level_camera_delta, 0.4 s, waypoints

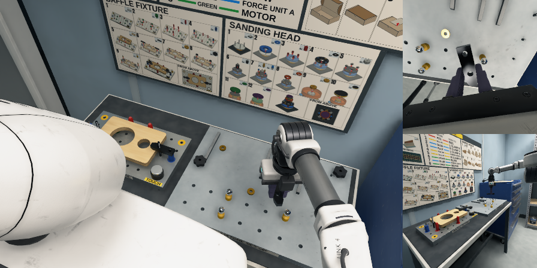R 201 752 472, 1 100 0, 100 -1 2, 24. Base. Camera 887, 0 74 67, 100 0 0

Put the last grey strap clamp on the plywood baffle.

R372498570500469501487
